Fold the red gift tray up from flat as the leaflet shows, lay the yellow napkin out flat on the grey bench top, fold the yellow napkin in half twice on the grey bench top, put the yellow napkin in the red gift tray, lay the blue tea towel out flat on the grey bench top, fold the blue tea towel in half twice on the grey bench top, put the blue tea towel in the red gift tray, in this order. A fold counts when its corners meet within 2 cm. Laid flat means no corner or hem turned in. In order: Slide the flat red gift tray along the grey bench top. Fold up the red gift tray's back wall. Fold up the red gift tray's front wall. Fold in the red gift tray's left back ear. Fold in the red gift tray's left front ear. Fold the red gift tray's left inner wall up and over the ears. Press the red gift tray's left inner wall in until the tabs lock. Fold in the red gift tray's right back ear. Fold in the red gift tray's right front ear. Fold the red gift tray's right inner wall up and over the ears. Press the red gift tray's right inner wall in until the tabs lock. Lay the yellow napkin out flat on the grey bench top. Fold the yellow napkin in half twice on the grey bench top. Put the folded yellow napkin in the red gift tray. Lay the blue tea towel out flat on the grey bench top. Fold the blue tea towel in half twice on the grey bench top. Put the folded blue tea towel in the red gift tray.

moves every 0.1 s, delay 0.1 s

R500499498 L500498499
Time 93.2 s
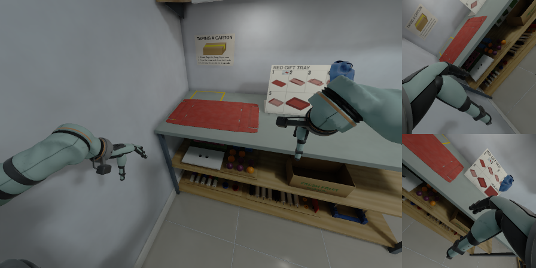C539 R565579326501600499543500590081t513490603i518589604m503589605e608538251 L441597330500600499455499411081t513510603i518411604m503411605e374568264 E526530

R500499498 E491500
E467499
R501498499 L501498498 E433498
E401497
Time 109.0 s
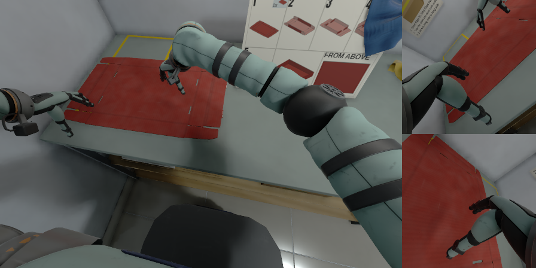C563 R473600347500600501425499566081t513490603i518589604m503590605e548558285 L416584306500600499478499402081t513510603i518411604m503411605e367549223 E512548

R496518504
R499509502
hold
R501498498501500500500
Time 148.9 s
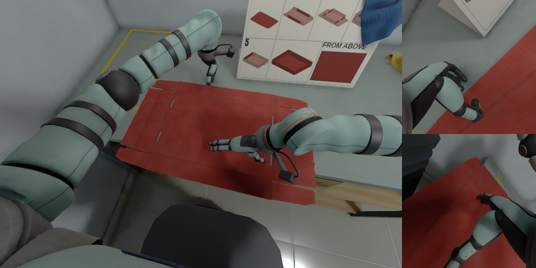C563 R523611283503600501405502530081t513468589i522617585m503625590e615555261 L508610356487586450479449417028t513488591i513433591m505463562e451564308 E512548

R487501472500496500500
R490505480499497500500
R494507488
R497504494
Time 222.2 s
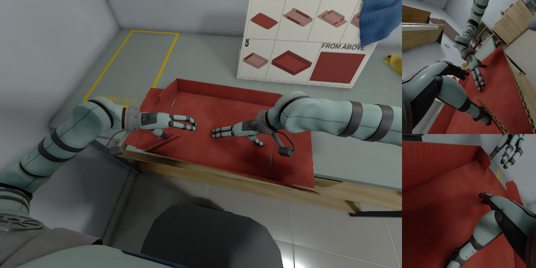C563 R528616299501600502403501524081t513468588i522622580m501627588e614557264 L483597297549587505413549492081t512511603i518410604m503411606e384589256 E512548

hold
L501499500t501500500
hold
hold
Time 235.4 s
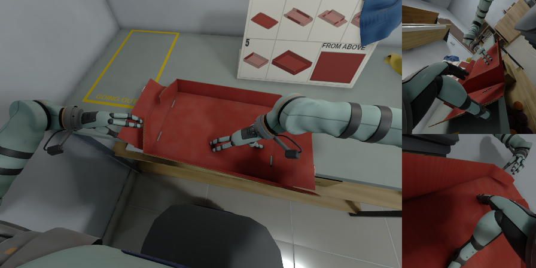C563 R527616292501600502400501501081t511468588i523617586m498625589e614558264 L445596302550587507414550489081t515505605i518410604m503411606e376582234 E512548

L511490504t500494501
L508494502t499495501
Lt498496500
Lt498497500
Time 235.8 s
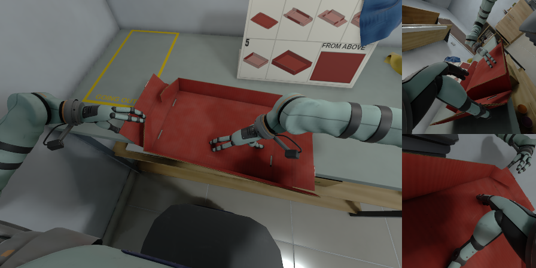C563 R527616292501600502400501501081t511468588i523617586m496625589e614557264 L448593303549587507414550489081t515504605i518410604m503411606e375581237 E512548

Lt498497500
Lt498498500
hold
hold
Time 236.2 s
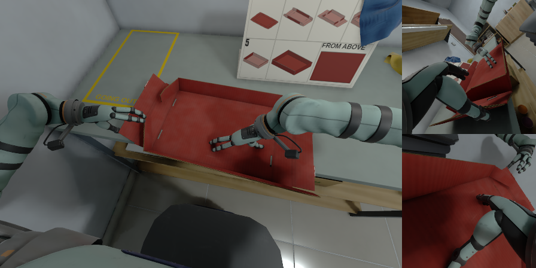C563 R527616292501600502400501501081t511468588i523617586m496625589e614557264 L448593303550586507414550489081t513507604i518410604m503411606e375581237 E512548

Lt499497500
Lt499499499
hold
hold
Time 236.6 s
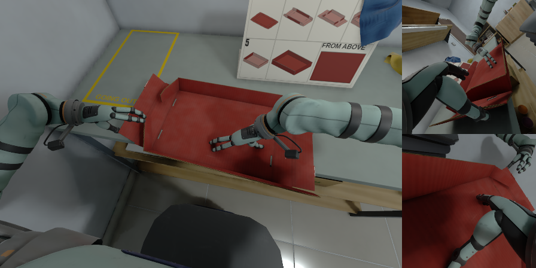C563 R527616292501600502400501501081t511468588i523617586m496625589e614557264 L448593303550586507414550489081t513506603i518410604m503411606e375581237 E512548

L501498500t500499501
hold
hold
hold
hold
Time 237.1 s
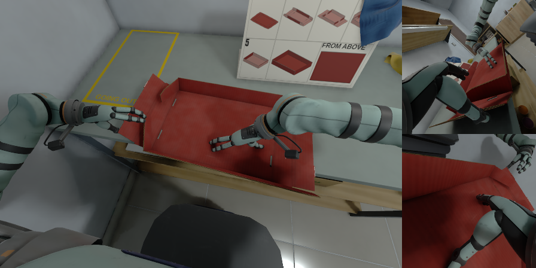C563 R527616292501600502400501501081t511468588i523617586m496625589e614557264 L448593303550586507414551489081t513509603i518410604m503411606e375581236 E512548

Lt500497500
hold
hold
hold
Lt501499500
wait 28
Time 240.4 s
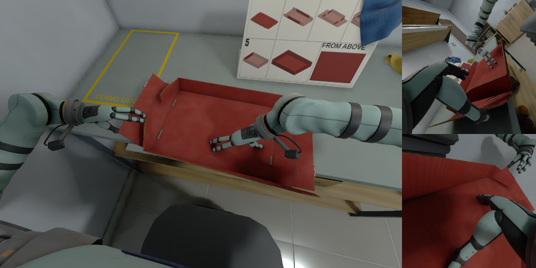C563 R527616292501600502400501501081t511468588i523617586m496625589e614557264 L448593303550586507414551489081t513507603i518410604m503411606e375581236 E512548

hold
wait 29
L504495500
L507491500
L509489499
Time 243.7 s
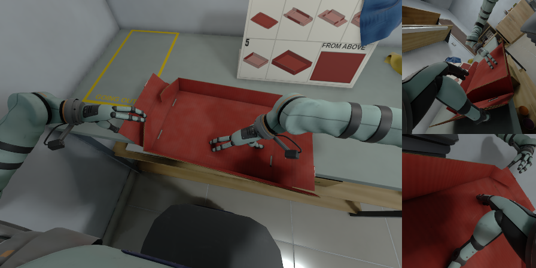C563 R527616292501600502400501501081t511468588i523617586m496625589e614557264 L449591303550586507414551489081t514507603i518410604m503411606e375581237 E512548

L510489498
L511490498
L511491498t499499500
L512491499
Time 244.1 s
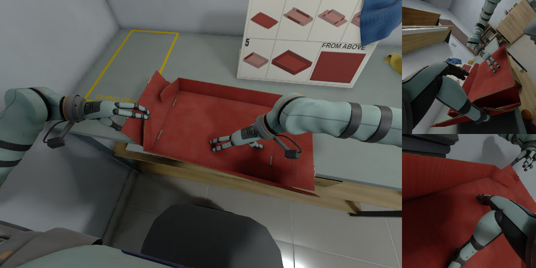C563 R527616292501600502400501501081t511468588i523617586m496625589e614557264 L454587302550586507414551489081t514508603i518410604m503411606e374579240 E512548

L512491499
L513492498
L513493498
L514494498
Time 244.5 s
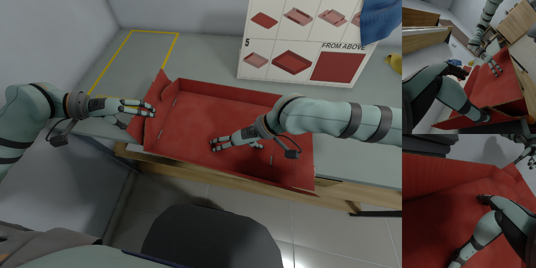C563 R527616292501600502400501501081t511468588i523617586m496625589e614557264 L459584301550586507414550489081t514508603i518410604m503411606e374577243 E512548

L514495498t498498500
L514495497
L514496497
L513497498
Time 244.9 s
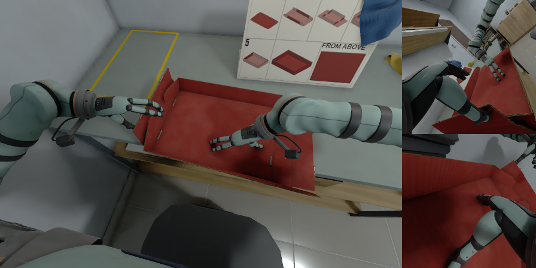C563 R527616292501600502400501501081t511468588i523617586m496625589e614557264 L465582300550586507414550489081t513508602i518410604m503411606e375576247 E512548

L513498498
L513498498
L513499498
L512500498
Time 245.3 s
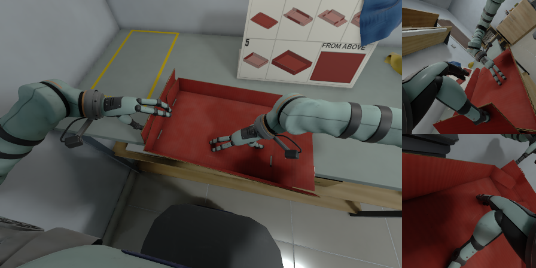C563 R527616292501600502400501501081t511468588i523617586m496625589e614557264 L470582299550586507414550489081t512508602i518410604m503411606e375576251 E512548

L510500498t500498501
hold
hold
hold
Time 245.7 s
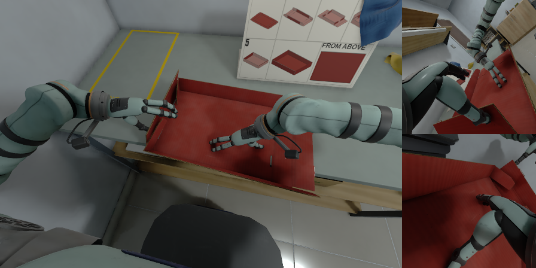C563 R527616292501600502400501501081t511468588i523617586m496625589e614557264 L472582299550586507414550489081t512509602i518410604m503411606e376576252 E512548

hold
hold
Lt501497500
hold
hold
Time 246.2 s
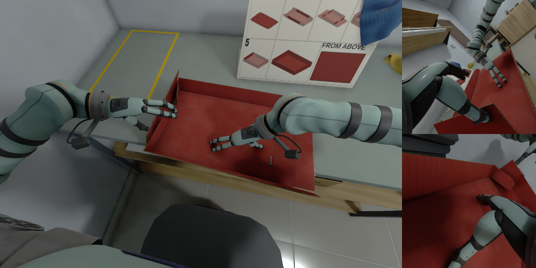C563 R527616292501600502400501501081t511468588i523617586m496625589e614557264 L472582299550586507414550489081t513508602i518410604m503411606e376576252 E512548

hold
hold
hold
hold
Lt501498501
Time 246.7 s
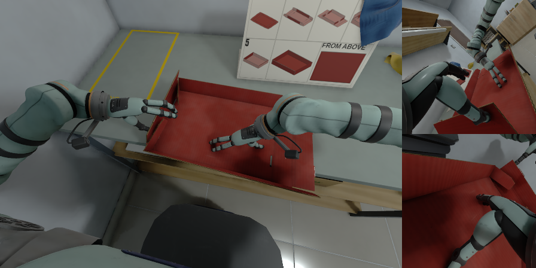C563 R527616292501600502400501501081t511468588i523617586m496625589e614557264 L472582299550586507414550489081t513508602i518410604m503411606e376576252 E512548

hold
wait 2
L501500499
hold
hold
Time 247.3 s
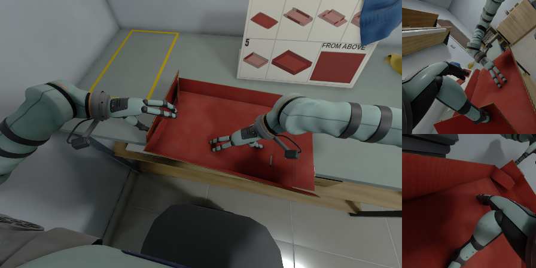C563 R527616292501600502400501501081t511468588i523617586m496625589e614557264 L472582298550586507414550489081t513509603i518410604m503411606e376576252 E512548

hold
hold
Lt502498500
hold
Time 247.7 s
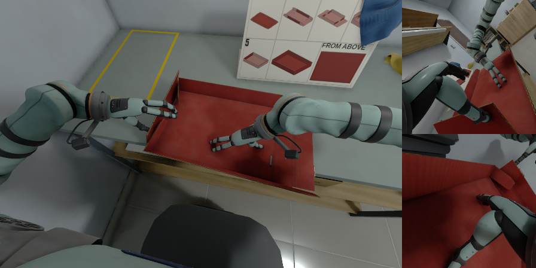C563 R527616292501600502400501501081t511468588i523617586m496625589e614557264 L472582298550586507414550489081t513508603i518410604m503411606e376576252 E512548

L503499501
L506500504
L508500506
L509501507
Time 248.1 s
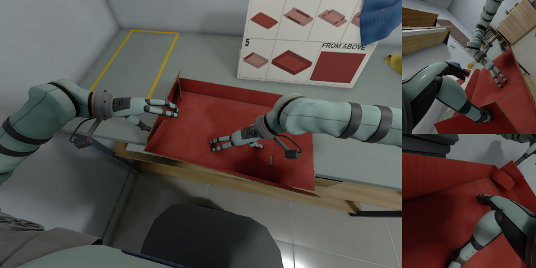C563 R527616292501600502400501501081t511468588i523617586m496624589e614557264 L474583300550586507414550489081t515508603i518410604m503411606e376576255 E512548

L509503507
L509504507t498498500
L509504506
L509504506
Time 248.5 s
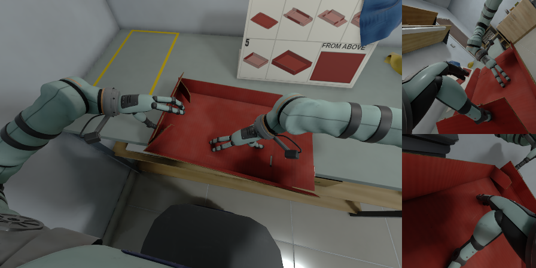C563 R527616292501600502400501501081t511468588i523617586m496624589e614557264 L477584303550587507414550489081t516508602i518410604m503411606e378577259 E512548

L509504507t497497501
L508505507t497497501
L508506507t496496501
L508506508
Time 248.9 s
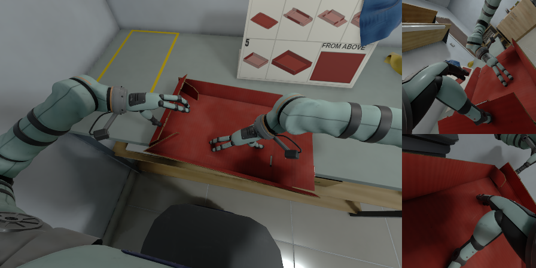C563 R527616292501600502400501501081t511468588i523617586m496624589e614557264 L480586305549587507414550489081t514510602i518410604m503411606e380578262 E512548

L507505507
L504504504
Lt497496500
hold
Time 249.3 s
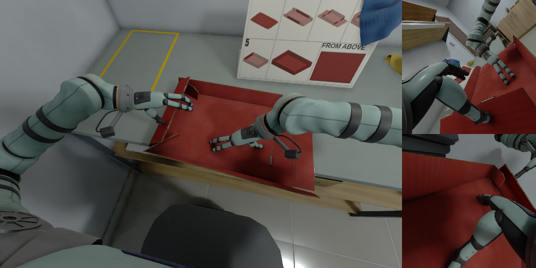C563 R527616292501600502400501501081t511468588i523617586m496624589e614557264 L481587307549587507414550489081t513509603i518410604m503411606e382579264 E512548

hold
hold
hold
hold
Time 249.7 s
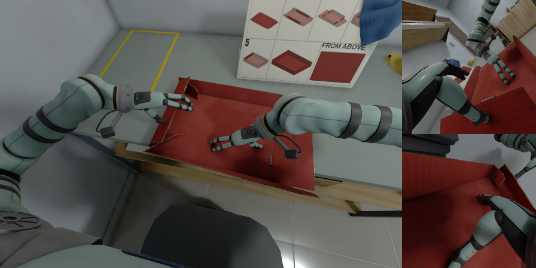C563 R527616292501600502400501501081t511468588i523617586m496624589e614557264 L481587307549587507414550489081t512509602i518410604m503411606e382579264 E512548

hold
Lt499497501
hold
hold
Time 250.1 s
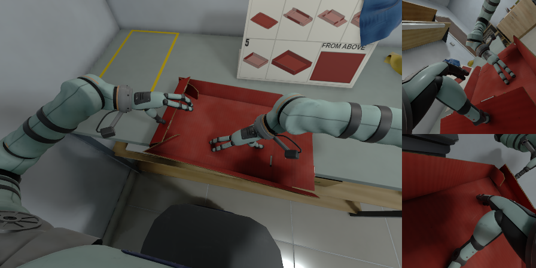C563 R527616292501600502400501501081t511468588i523617586m496624589e614557264 L481587307549587507414550489081t512509602i518410604m503411606e382579264 E512548

hold
hold
Lt500497500
hold
hold
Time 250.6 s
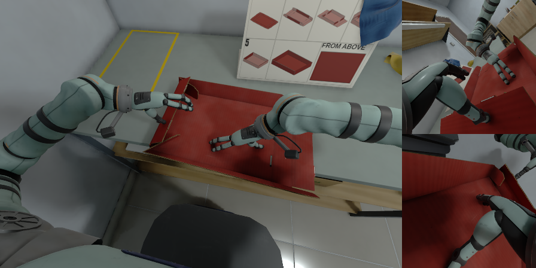C563 R527616292501600502400501501081t511468588i523617586m496624589e614557264 L481587307549587507414550489081t513508602i518410604m503411606e382580264 E512548

hold
hold
hold
hold
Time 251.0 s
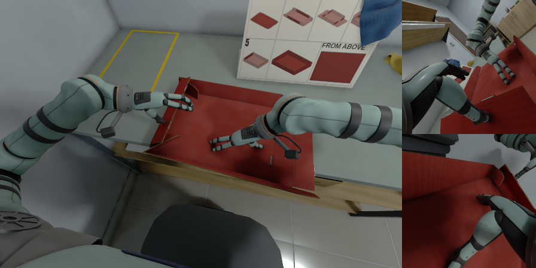C563 R527616292501600502400501501081t511468588i523617586m496624589e614557264 L481587307549587507414550489081t513508602i518410604m503411606e382580264 E512548

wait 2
Lt500498501
hold
L501498502
L499494504
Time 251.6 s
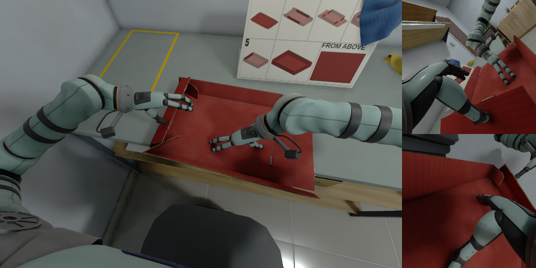C563 R527616292501600502400501501081t511468588i523617586m496624589e614557264 L481587307549587507414550489081t513508603i518410604m503411606e382580264 E512548

L497492506
L494491505
L491491503
L490493503
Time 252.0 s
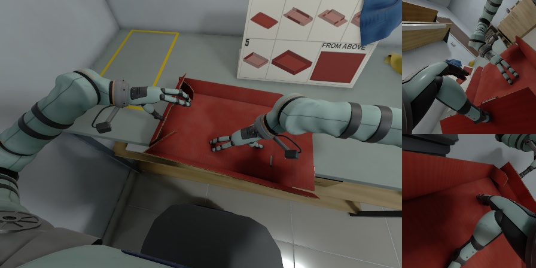C563 R526616292501600502400501501081t511468588i523617586m496624589e614557264 L480584309550586507414550489081t513508603i518410604m503411606e381578264 E512548

L488495504t501498500
L484498506
L481500508
L482501510
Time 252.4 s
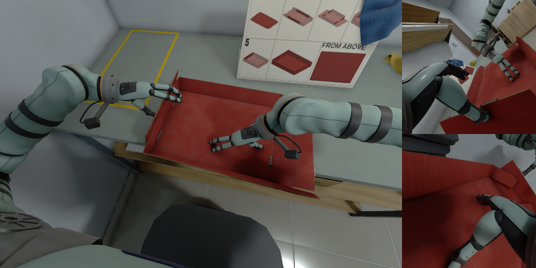C563 R526616292501600502400501501081t511468589i523617586m496624589e614557264 L472582311550586507414551489081t513507603i518410604m503411606e379576261 E512548

L484502512
L485504515
L487506517
L488507516t500501501
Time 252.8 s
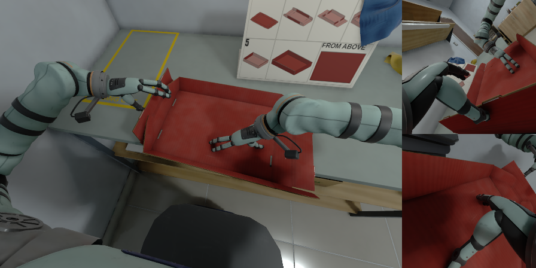C563 R526616292501600502400501501081t511468589i523617586m496624589e614557264 L465584317550586507415551489081t513506603i518410604m503411606e379577260 E512548

L490506512t500504501
L495502506
hold
Lt500501500
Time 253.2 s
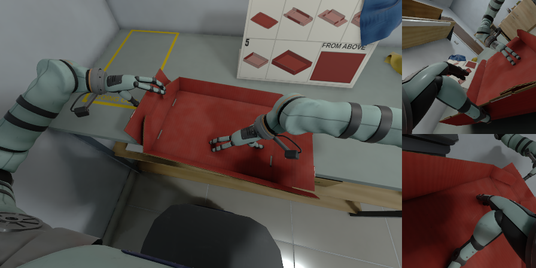C563 R526616292501600502400501501081t511468589i523617586m496624589e614557264 L462586321550586507415551489081t513510603i518410604m503411606e380578261 E512548

hold
R501504500
R501497500
R502490499499504499500
R503483498499506498500i499500499m515504497
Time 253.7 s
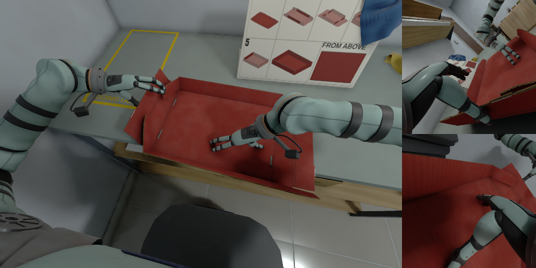C563 R526614292501600502400501502081t512469589i523617586m493619594e615556263 L462586321550586507414551489081t513511603i518410604m503411606e380578260 E512548

R503480497498509496500m514512491
R500503498500499501500m514512491
Ri500502497m503503497
Rm498499501
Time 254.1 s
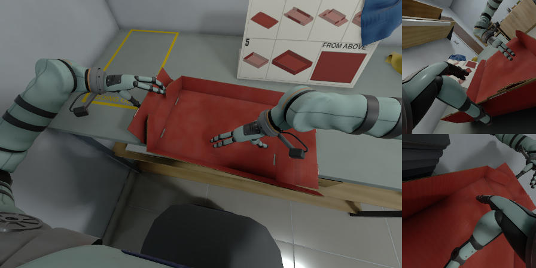C563 R527612291501600501400501505081t513468589i522615588m507627588e615555263 L462586321550586507414551489081t513511603i518410604m503411606e380578260 E512548

Rm497498502
hold
R500497498500501499500m499499501
R502491497500505498500
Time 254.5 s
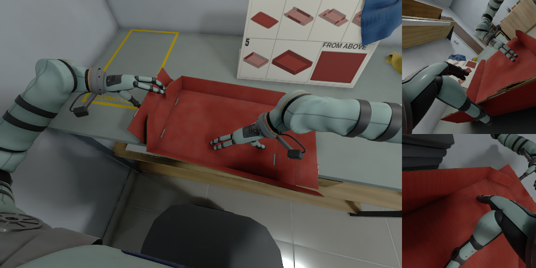C563 R527612291501600501400501505081t513468589i522616587m504625590e615555262 L462586321550586507414551489081t513511603i518410604m503411606e380578260 E512548

R504485497499510497500
R505482496499512496500
R505482496499512496500
R504482496499512497500
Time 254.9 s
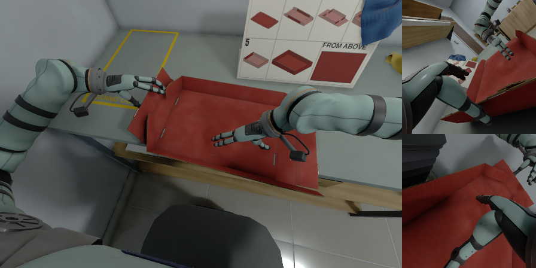C563 R528607290506600500402505518081t513468589i522616587m504624590e616549262 L462586321550586507414551489081t513511603i518410604m503411606e380578260 E512548

R504483497499512496500
R505485496498514496500
R506487496498516496500
R506488496498517496500
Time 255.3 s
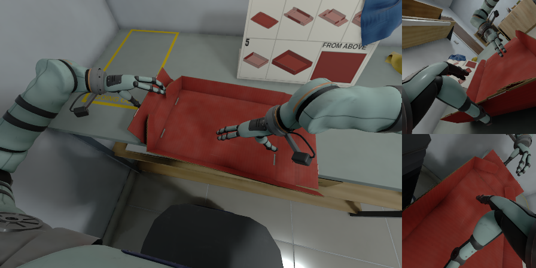C563 R531599289511599496409512539081t513468589i522616587m504624590e617540262 L462586321550586507414551489081t513511603i518410604m503411606e380578260 E512548

R505488496498517495500
R505489495497516495500
R504490495497516496500
R500493494498517497500
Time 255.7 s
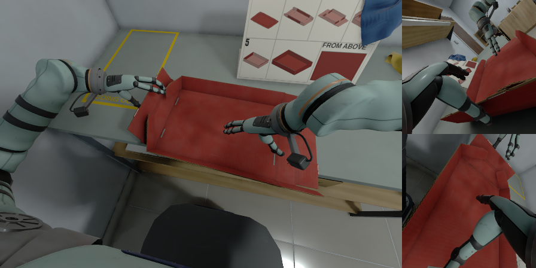C563 R533595287516598488423520561081t513468589i522616587m504624590e615533263 L462586321550586507414551489081t513511603i518410604m503411606e380578260 E512548

R495497493498517498500
R492501492497517499500
R491503491497517499500
R491502492498517499500
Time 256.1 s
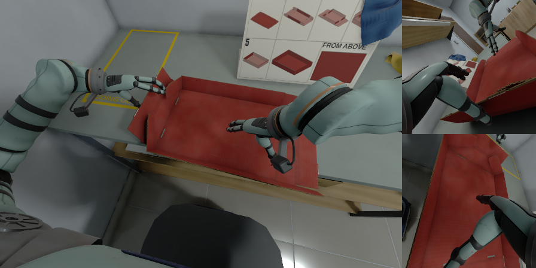C563 R531594284515597481439524576081t513468589i522616587m504624590e611531266 L462586321550586507414551489081t513511603i518410604m503411606e380578260 E512548

R492501492498517499500
R492502491497517499500
R492502491497517499500
R492502492497517499500
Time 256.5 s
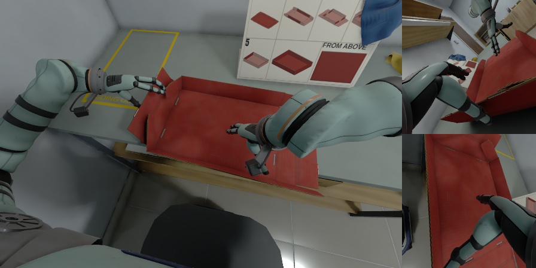C563 R527596281511596474462528588081t513468589i522616587m504624590e604528272 L462586321550586507414551489081t513511603i518410604m503411606e380578260 E512548

R491502492498517499500
R492501492498517499500
R492501492497517499500
R492504493497517499500
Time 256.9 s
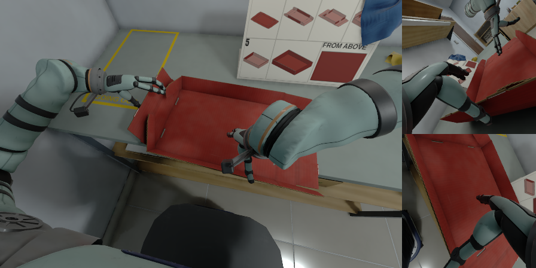C563 R522597277504594467490533594081t513468589i522616586m504624590e593523277 L462586321550586507414551489081t513511603i518410604m503411606e380578260 E512548

R491507495498517500500
R490511498498517500500
R490513500498516500500
R493511501498513500500
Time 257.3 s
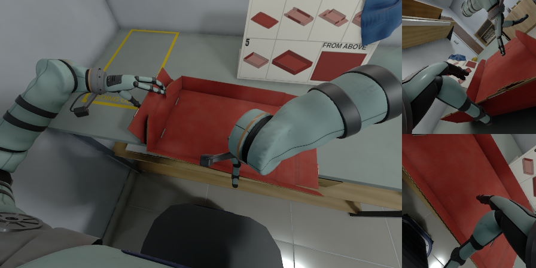C563 R517601276496593464514537592081t513468589i522617586m504624590e583523282 L462586321550586507414551489081t513511603i518410604m503411606e380578260 E512548

R495507500499509501500
R498503499500504501500
hold
hold
